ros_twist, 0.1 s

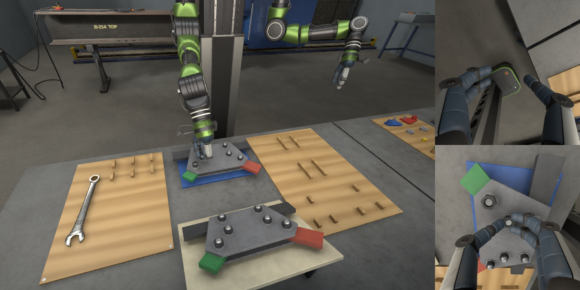R 571 -265 55, -3 0 -100, -98 -18 3, 8, tips 0 -13 144, 12 14 146, -12 10 144. L 349 453 164, -1 0 -100, 83 -56 0, 55, tips 0 37 146, 12 -35 146, -12 -36 146. Base. Camera 1085 -386 537, -73 24 -63, 29 96 4

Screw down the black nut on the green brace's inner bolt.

right_twist: {linear: {x: 0.001, y: 0.001, z: 0.010}, angular: {x: 0.08, y: 0.03, z: 0.34}}
right_gripper: {position: 0.000}
right_thumb: {thumb_x: 0.000, thumb_y: -0.119, thumb_z: 0.060}
right_index: {index_x: 0.000, index_y: 0.111, index_z: 0.040}
right_middle: {middle_x: 0.000, middle_y: 0.060, middle_z: 0.020}
left_twist: {linear: {x: 0.000, y: 0.000, z: 0.000}, angular: {x: 0.00, y: 0.00, z: 0.00}}
left_gripper: {position: 0.055}
left_thumb: {thumb_x: 0.000, thumb_y: 0.000, thumb_z: 0.000}
left_index: {index_x: 0.000, index_y: 0.000, index_z: 0.000}
left_middle: {middle_x: 0.000, middle_y: 0.000, middle_z: 0.000}
cmd_vel: {linear: {x: 0.000, y: 0.000}, angular: {z: 0.00}}
